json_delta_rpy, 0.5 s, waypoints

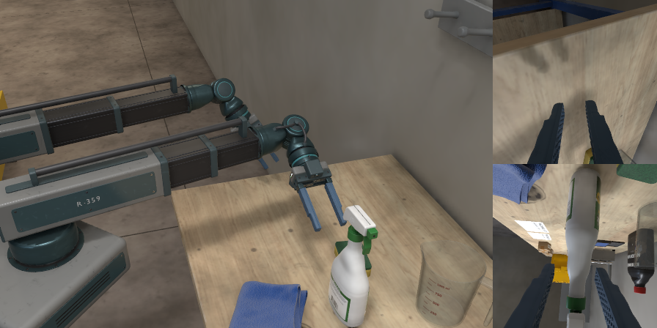R 385 -651 171, -62 -67 -42, 73 -68 1, 47. L 653 -374 83, 6 -61 -79, 62 -60 51, 24. Camera -426 -913 880, 72 41 -56, 49 -87 -1

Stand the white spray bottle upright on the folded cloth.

{"right": {"position": {"x": 13.6, "y": -4.6, "z": 14.5}, "rotation": {"roll": -2.5, "pitch": 2.6, "yaw": -0.1}}, "left": {"position": {"x": -0.3, "y": -0.6, "z": -0.3}}}
